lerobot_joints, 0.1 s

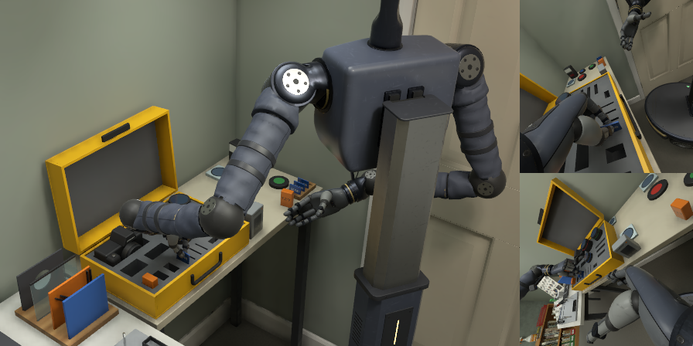R joints -19 20 -44 105 72 -38 27, 174 112 161, -51 86 -9, 78 42 -46, 96, tips 15 -12 123, 21 106 124, 4 106 125, -13 107 122, -28 104 102. L joints -45 39 32 90 -80 73 89, 191 453 107, -7 -18 -98, -62 78 -10, 0, tips 15 -41 124, 16 -54 126, 6 -45 63, -10 -43 56, -22 -42 51. Torso joints 879. Base. Camera -1264 837 1290, 79 -32 -53, -36 -93 3
{"right_j1.pos": -18.6, "right_j2.pos": 19.7, "right_j3.pos": -44.2, "right_j4.pos": 105.1, "right_j5.pos": 72.3, "right_j6.pos": -37.9, "right_j7.pos": 26.7, "right_grip.pos": 100, "right_thumb_x.pos": 15.0, "right_thumb_y.pos": -12.0, "right_thumb_z.pos": 123.1, "right_index_x.pos": 21.1, "right_index_y.pos": 105.7, "right_index_z.pos": 124.2, "right_middle_x.pos": 4.0, "right_middle_y.pos": 106.2, "right_middle_z.pos": 125.3, "right_ring_x.pos": -12.5, "right_ring_y.pos": 106.7, "right_ring_z.pos": 121.6, "right_little_x.pos": -28.1, "right_little_y.pos": 104.4, "right_little_z.pos": 102.2, "left_j1.pos": -45.4, "left_j2.pos": 38.9, "left_j3.pos": 31.6, "left_j4.pos": 90.2, "left_j5.pos": -79.9, "left_j6.pos": 73.4, "left_j7.pos": 89.5, "left_grip.pos": 0, "left_thumb_x.pos": 15.4, "left_thumb_y.pos": -41.2, "left_thumb_z.pos": 123.8, "left_index_x.pos": 16.5, "left_index_y.pos": -54.1, "left_index_z.pos": 125.5, "left_middle_x.pos": 6.5, "left_middle_y.pos": -45.0, "left_middle_z.pos": 62.6, "left_ring_x.pos": -10.2, "left_ring_y.pos": -43.4, "left_ring_z.pos": 55.6, "left_little_x.pos": -22.0, "left_little_y.pos": -41.8, "left_little_z.pos": 51.0, "t1.pos": 879.5, "forward.pos": 0.0, "left.pos": 0.0, "turn_left.pos": 0.0}

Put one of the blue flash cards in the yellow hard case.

{"right_j1.pos": -18.6, "right_j2.pos": 19.7, "right_j3.pos": -44.2, "right_j4.pos": 105.0, "right_j5.pos": 72.3, "right_j6.pos": -37.9, "right_j7.pos": 26.7, "right_grip.pos": 100, "right_thumb_x.pos": 14.9, "right_thumb_y.pos": -11.9, "right_thumb_z.pos": 123.1, "right_index_x.pos": 21.1, "right_index_y.pos": 105.6, "right_index_z.pos": 124.3, "right_middle_x.pos": 3.9, "right_middle_y.pos": 106.2, "right_middle_z.pos": 125.3, "right_ring_x.pos": -12.6, "right_ring_y.pos": 106.7, "right_ring_z.pos": 121.6, "right_little_x.pos": -28.2, "right_little_y.pos": 104.3, "right_little_z.pos": 102.2, "left_j1.pos": -43.8, "left_j2.pos": 40.0, "left_j3.pos": 30.0, "left_j4.pos": 87.9, "left_j5.pos": -79.4, "left_j6.pos": 74.5, "left_j7.pos": 90.1, "left_grip.pos": 0, "left_thumb_x.pos": 18.2, "left_thumb_y.pos": -54.2, "left_thumb_z.pos": 118.8, "left_index_x.pos": 19.0, "left_index_y.pos": -40.7, "left_index_z.pos": 120.3, "left_middle_x.pos": 6.4, "left_middle_y.pos": -44.5, "left_middle_z.pos": 62.7, "left_ring_x.pos": -10.5, "left_ring_y.pos": -42.8, "left_ring_z.pos": 55.7, "left_little_x.pos": -21.4, "left_little_y.pos": -41.2, "left_little_z.pos": 51.2, "t1.pos": 879.5, "forward.pos": 0.1, "left.pos": 0.0, "turn_left.pos": 0.0}
